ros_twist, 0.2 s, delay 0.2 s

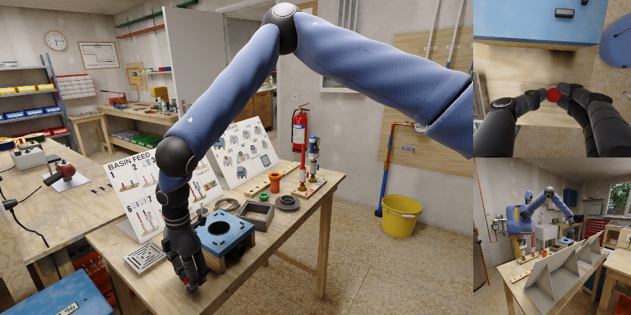R 733 -439 32, 0 0 -100, -65 76 0, 15, tips 0 -19 176, 15 18 178, -15 19 178. Base. Camera 639 89 560, -10 -93 -35, -99 14 -7

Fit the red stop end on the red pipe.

twist: {linear: {x: -0.012, y: -0.002, z: 0.105}, angular: {x: 0.00, y: 0.00, z: 0.00}}
gripper: {position: 0.000}
thumb: {thumb_x: 0.000, thumb_y: 0.005, thumb_z: -0.002}
index: {index_x: 0.000, index_y: -0.005, index_z: -0.005}
middle: {middle_x: 0.000, middle_y: 0.000, middle_z: 0.000}
cmd_vel: {linear: {x: 0.000, y: 0.000}, angular: {z: 0.00}}
